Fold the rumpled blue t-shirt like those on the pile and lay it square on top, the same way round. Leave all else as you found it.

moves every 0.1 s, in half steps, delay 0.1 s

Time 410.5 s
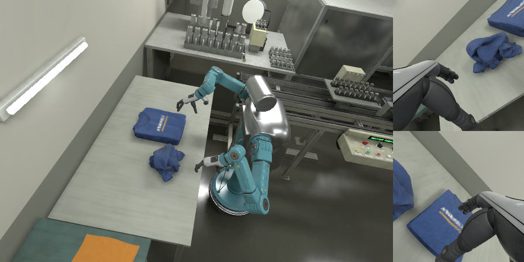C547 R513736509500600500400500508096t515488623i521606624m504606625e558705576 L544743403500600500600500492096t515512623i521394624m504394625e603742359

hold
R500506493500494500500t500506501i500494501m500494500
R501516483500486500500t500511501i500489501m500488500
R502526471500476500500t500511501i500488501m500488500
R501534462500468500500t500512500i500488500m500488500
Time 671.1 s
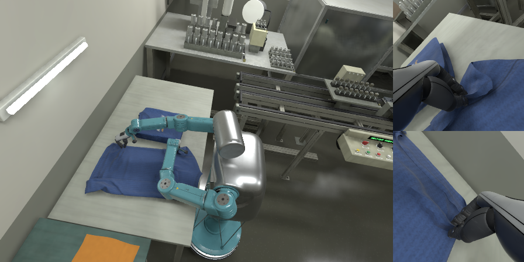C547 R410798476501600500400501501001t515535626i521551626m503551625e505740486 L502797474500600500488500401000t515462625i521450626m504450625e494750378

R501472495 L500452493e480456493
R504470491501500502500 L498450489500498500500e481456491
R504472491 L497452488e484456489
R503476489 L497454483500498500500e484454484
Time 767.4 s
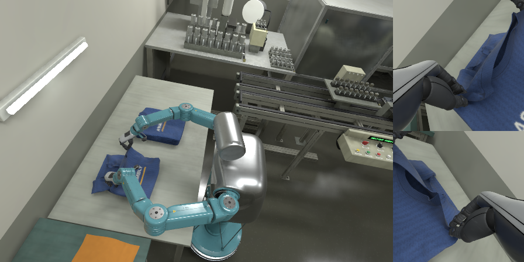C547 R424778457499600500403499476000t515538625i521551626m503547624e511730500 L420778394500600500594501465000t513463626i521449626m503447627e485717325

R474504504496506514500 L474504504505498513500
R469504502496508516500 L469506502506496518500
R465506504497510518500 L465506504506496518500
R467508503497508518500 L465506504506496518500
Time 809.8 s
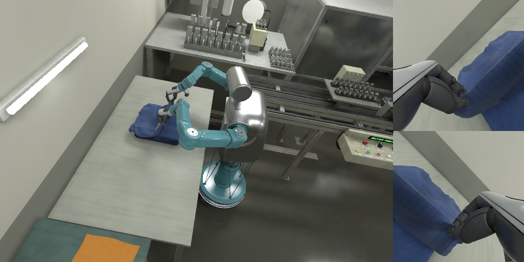C547 R484757554491600501401491510000t518538624i517553624m504548626e546722617 L476757501492600502598509481002t515466625i522450626m504448626e515704422

R521528497 L521528497
R521528497 L521528497
R521528497 L521528497e499506498
R521528497 L521528497
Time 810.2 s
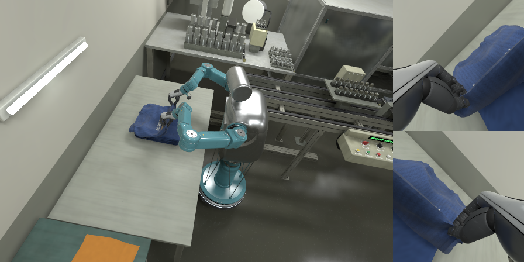C547 R489763553492600501401492509000t518538624i517553624m504548626e547725617 L481763500492600502598508481002t515466625i522450626m504448626e515706421

R520528498 L521530497
R520530498 L520530498
R519528496 L517528497
R517524497 L517524497
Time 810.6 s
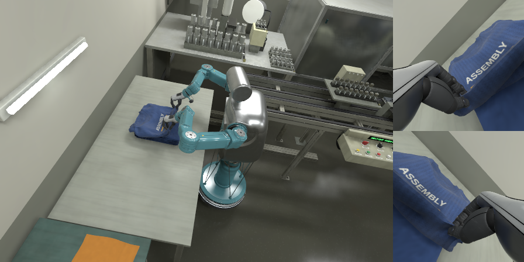C547 R493769552492600501401492510000t518538624i517553624m504548626e548728618 L485769499492600502598508481002t515466625i522450626m504448626e514709421

R513518499 L512518497
R509514499e503500505 L509514499
hold
hold
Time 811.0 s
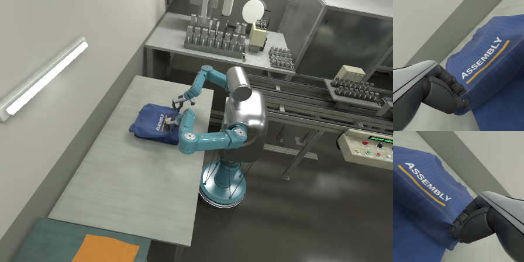C547 R496773552492600501401492510000t518538624i517553624m504548626e548729619 L488773499492600502598508481002t515466625i522450626m504448626e514711421

hold
L500500500
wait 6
L499500498
hold
hold
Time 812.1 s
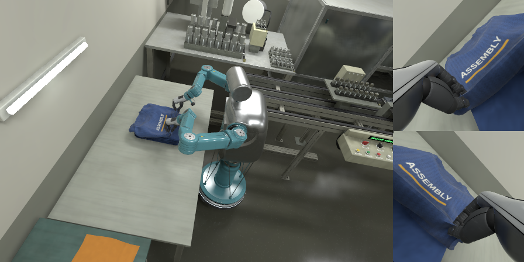C547 R496773552492600501401492510000t518538624i517553624m504548626e548729619 L487773499492600502598508481002t515466625i522450626m504448626e514711421

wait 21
R504506500500500504500 L504506500500500504500
R510512501501500509500 L511512498502500508500
R516516500500500512500 L517516497502500511500
R520518498501500513500 L519518496501498513500
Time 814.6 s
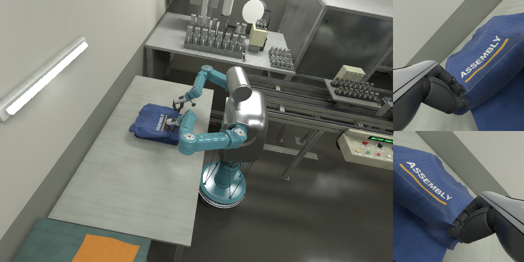C547 R497774552488599501401488509000t518538624i517553624m504548626e549731620 L489775498488599503598512481002t515466625i522450626m504448626e514713421

R520520498502500515500 L521520497502498515500e494510510
R521520499502500515500 L522520498503500517500
R522520498501500518500 L524518497504500519500
R524520497501502521500 L524518497502500520500
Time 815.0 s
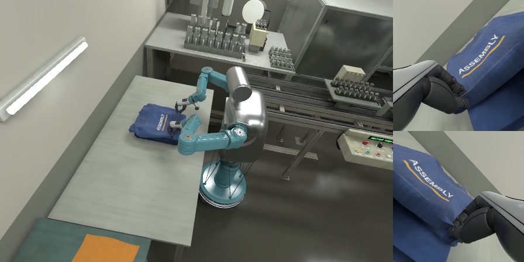C547 R501778551477597502403477509000t518538624i517553625m504548626e551736620 L493779498477597504596524482002t515466625i522450626m504448626e513716423

R522518498503500521500 L521518497502500520500
R521514499502500520500 L520516498504500519500
R518512499501500513500 L517512497504500514500
R512510497501500509500 L512508500502500511500
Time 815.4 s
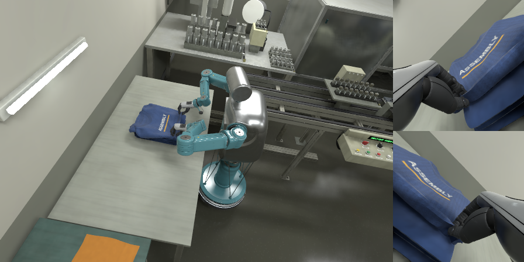C547 R505781551462593503408462509000t518538624i517553625m504548626e552741620 L497782497463593507591537484002t515466625i522450626m504448626e511722426

R506506499 L507506500
hold
R502504499500500500500
hold
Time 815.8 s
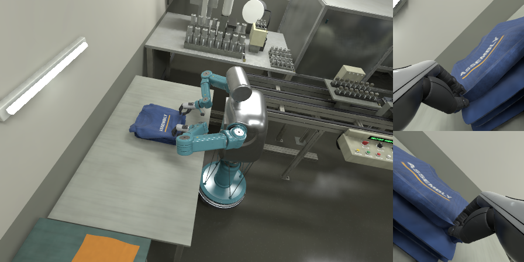C547 R506782551459591504409459509000t518538624i517553625m504548626e552742620 L498782497460591508590541484002t515466625i522449626m504448626e511723427

hold
R500502500
hold
R503498501500496496500e502486503 L502498499498504497500
R504494500501490490500 L503492498498510492500
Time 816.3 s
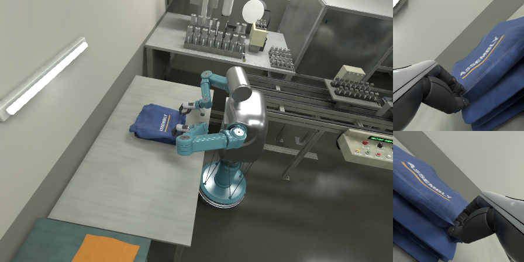C547 R506782551459591504409459509000t518538624i517553625m504548626e553741620 L498782497460592508590540483002t515466625i522449626m504448626e511723427

R507492500500484484500 L506490499496514486500
R509492499500478481500 L509490499494518482500
R512494500500478481500 L513492499494520482500e514468469
R515496498501480483500 L515496498495518484500e513474471
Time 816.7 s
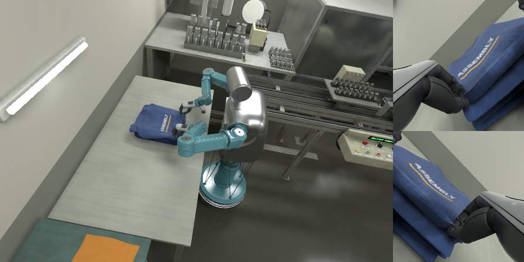C547 R508781551470595500405470497000t518538624i517553625m504548626e556736625 L500781497471595508591530472002t515466625i522449626m504448626e514717420

R517500497501482486500 L515500498496514486500e511484475
R515502498501484486500 L515502498497512488500e509488481
R513504499500486488500 L514504496497512490500e509492488
R511504498499490491500 L512504497498508492500e506492490
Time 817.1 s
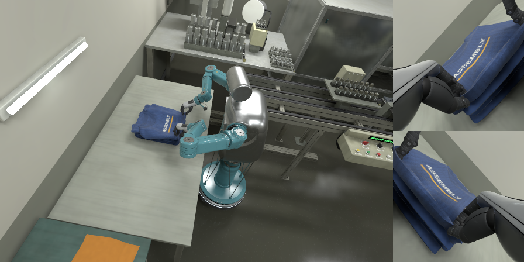C547 R511781550480598497403480484000t518538624i517553625m504547626e559732628 L503781497481598508590521462002t516466625i522449626m504449625e516714416

R508502498500494496500 L508502498499506494500
hold
L502502499
hold
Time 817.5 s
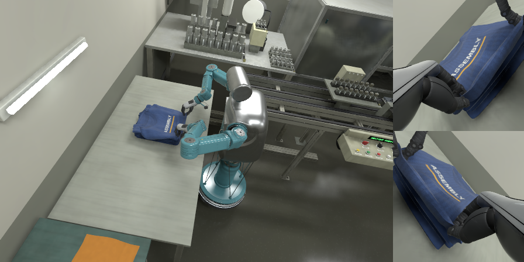C547 R513781550483598496403482481000t518538624i517553625m504547626e560732628 L505781496484598508589517459002t516466625i522449626m504449625e516714415

hold
L500500500
Rt500526488i503484493m501492495 Lt503469487i497519491m500508495
Rt499512495i503494497m500503498 Lt501484494i498506497m500498498
Rt496492499i501513500m499515500 Lt500504498i499486500m500485500
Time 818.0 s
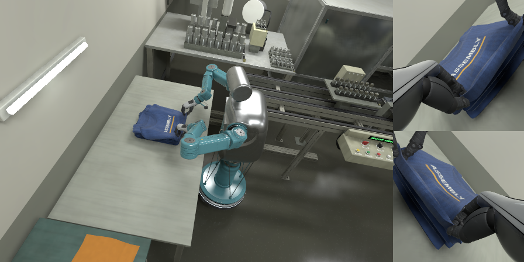C547 R513781550483598496403482481000t521538624i524552625m507549626e560732628 L505781496484598508589517459003t515466625i521448626m504448625e516714415

Rt494482500i498519501m498524500 Lt500514500i500479500m500481501
Rt496479501i499521501m498520500 Lt500518500i500480499m500484500
Rt498486501m499514500 Li500485499m500489500
Rt500495500i499505500 Lt500505500i500494500
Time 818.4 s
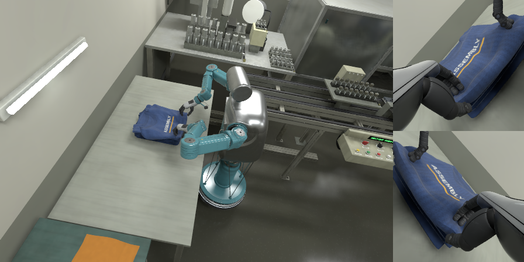C547 R513781550483598496403483481038t515519624i521574625m504572625e560732628 L505781496484598507589517459038t515481624i521427625m504428625e516714415

Li500499500
Lt500499500
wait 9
R498486501501494497500 L497486499499504498500
R496472505502488496500 L495470499499510498500
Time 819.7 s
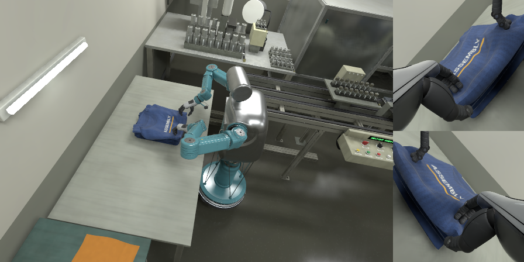C547 R513781550483599496403483480041t515519624i521575625m504575625e560731629 L505781496485599507589517458041t515481624i521426625m504426625e517713415

R492460507502484496500 L492458498498516497500
R488454507501482495500 L488456495497518495500
R481454511501480495500 L481456495497520495500
R476460514501480495500 L474460492497520495500
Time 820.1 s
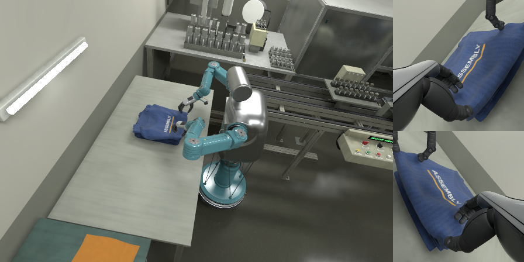C547 R511772551487599496406486468041t515519624i521575625m504575625e564724631 L503773496488599507584514448041t515481624i521426625m504426625e522706408

R472462519501482495500e512486505 L466462490497520495500e529468474
R464464521502484496500e509472504 L458464488498518497500e528472476
R460470526502484496500e505468501 L452468486498518497500
R456474528501484495500 L450474483497520495500
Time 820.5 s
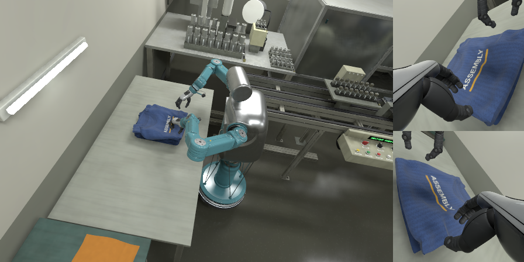C547 R504765555491600496411490456041t515519624i521575625m504575625e566718632 L495765493492599506576510436041t515481624i521426625m504426625e527701403

R456484528501484495500 L450484483495520496500
R457490525502484496500 L450492483496518498500
R460496526502484496500 L452498482496518498500
R459500529503484498500 L452500482497518499500
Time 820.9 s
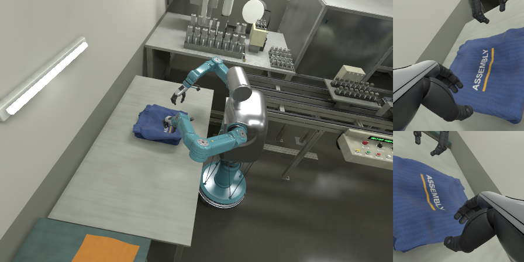C547 R495761561495600497416494446041t515519624i521575625m504575625e564717631 L485762490496600504567506426041t515481624i521426625m504426625e528700402

R457502530503484498500 L452500482497518499500e492506507
R458500532503486498500 L450500483496518498500e489510509
R458500532502486496500 L449500481496518498500e486516511
R458502532502484496500 L449502481496518498500e484520512
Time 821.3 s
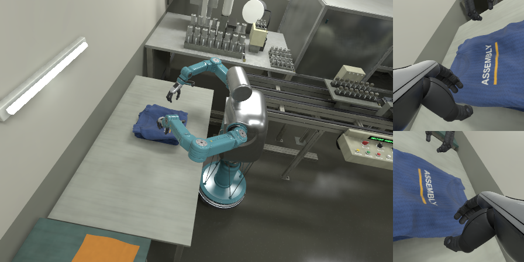C547 R487761568498600499423497437041t515519624i521575625m504575625e561718629 L474761486498600502557503418041t515481624i521426625m504426625e525703404

R460500531502486499500 L454500481497516499500e484516512
R465500528502488499500 L460500484497514499500
R472500524502490499500 L468500489497512499500
R480500517502492499500 L476500491497508499500
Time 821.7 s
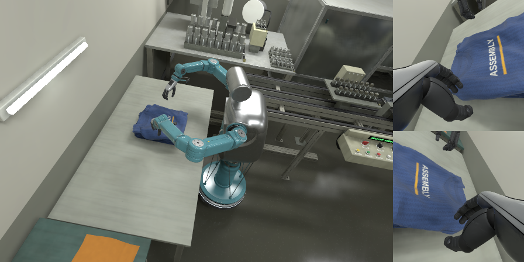C547 R479761574500600499430499429041t515519624i521575625m504575625e556719626 L465761482500600501547501412041t515481624i521426625m504426625e522706407

R489500509 L487500494500504500500
R497500502
L500500500
hold
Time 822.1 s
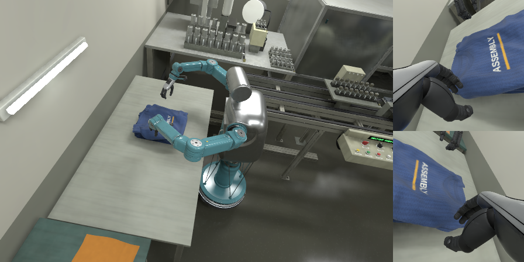C547 R477762575500600500431500427041t515519624i521575625m504575625e555720626 L463761481500600500545500410041t515481624i521426625m504426625e522707408

B501500500
B509499500
B521496500
B529494500
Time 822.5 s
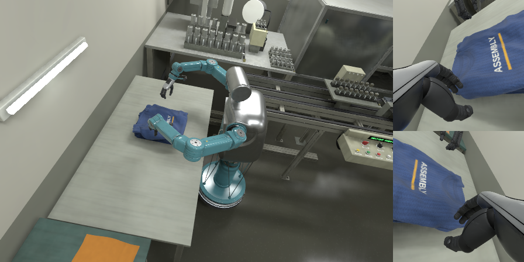C547 R474761576500600500431500427041t515519624i521575625m504575625e552720627 L459761482499600501545501411041t515481624i521426625m504426625e518707409

B525495500
hold
hold
hold
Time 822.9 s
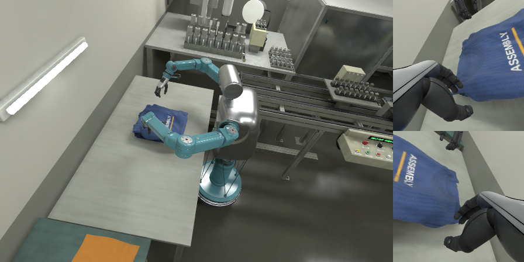C547 R467762579500600500431500427041t515519624i521575625m504575625e545720629 L453761485500600500545500411041t515481624i521426625m504426625e511707411

hold
hold
hold
hold
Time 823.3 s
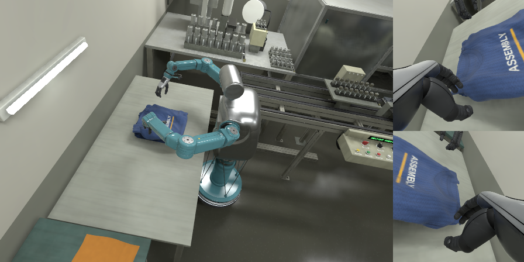C547 R467762579500600500431500427041t515519624i521575625m504575625e546720629 L453761485500600500545500411041t515481624i521426625m504426625e512707411

hold
R497500499500498500500 L498500501500502500500t500501500i500499500m500499500
R488500488500492500500t500494500i500506500m500506500 L493502509500508500500i500498500m500498500
R478502474500484500500t500488500i500512500m500512500 L484504516500516500500
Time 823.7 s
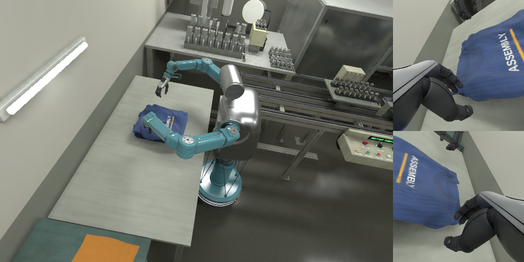C547 R466762578500600500433500426043t515518624i521576625m504576625e544720628 L453761486500600500542500409042t515482624i521425625m504425625e511708412

R465506465500476500500t500486500i500514500m500514500 L474510522500526500500t500501500
R460510461500470500500 L471514526500532500500
R461514462500466500500 L474520527500532500500
R466514467500466500500 L479524524498532501500
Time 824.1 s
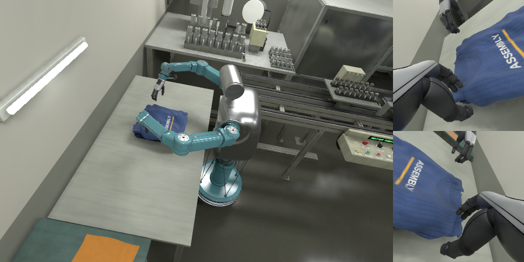C547 R458763570500600500450500413070t515504624i521589625m504590625e534722618 L447764491500600500523500403044t515482624i521424625m504424625e505713422

R473518474500468500500t500499500 L482526520498534501500
R476520479501470502500 L485528518500532500500
R482526485501476502500 L489534513500524500500
R487530489500482500500 L492536510501518502500
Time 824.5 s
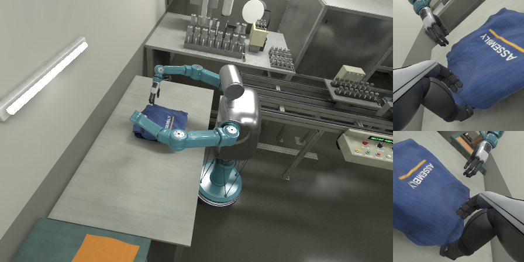C547 R453768566500600500470500405071t515503624i521590625m504590625e526725606 L444771495500600500501500400044t515482624i521424625m504424625e500720433

R490526494500488500500 L495532508501512502500
R494520497500492500500 L498524504500508500500
R497512499 L499512503
L500504500
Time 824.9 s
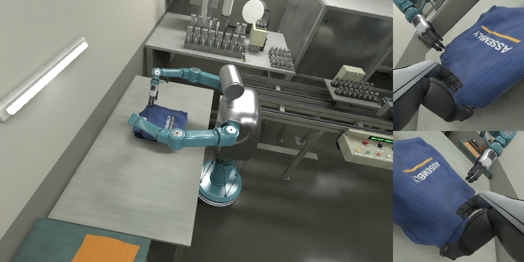C547 R452772565500600499476500403071t515503624i521590625m504590625e523727601 L443776496500600500494500400044t515482624i521424625m504424625e499723436

hold
hold
R502508499501498502500 L500508500
R503520498 L503516501e498500501
R504530500 L504524500500502500500
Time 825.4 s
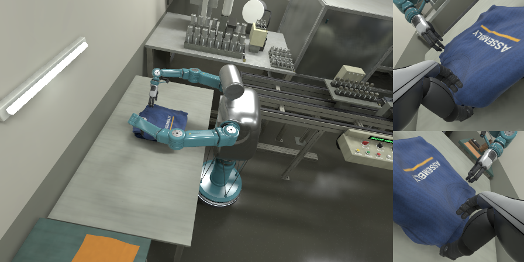C547 R452773565500600500477500403071t515503624i521590625m504590625e524728601 L443777496500600500494500400044t515482624i521424625m504424625e500724436

R506534499 L504526500
R506534499500498500500 L504528500498502501500
R505532497 L504524500
R505524497500498500500 L504520500
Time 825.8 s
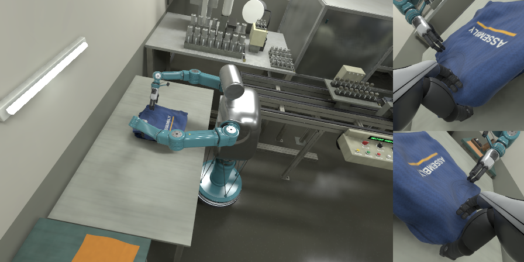C547 R453780565500600500478500402071t515503624i521590625m504590625e525732602 L444782496500600500493500400044t515482624i521424625m504424625e500726436

R503518498 L503516498
L502512499499502498500
Ri501501500e498494501
Lm500500501
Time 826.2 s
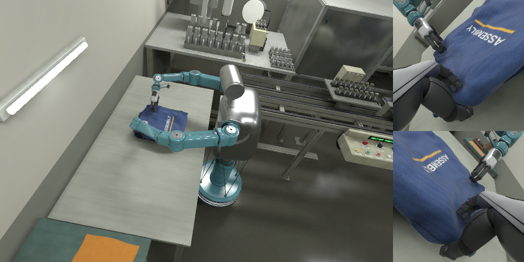C547 R454783564499600500478500402071t515503624i521590625m504590625e525733602 L445784496500600501492500400043t515482624i521424625m504424625e500727436

Rm501501500 Li501499501
Lm500499501
hold
Rt500504500i500497500m500497500 Lt500497500i501502500m500502500
R499502498t500506500i500495500m500495500 L502506499t500495500i500505500m500505500
R500502496i500495500m500495500 L503502501i500505500
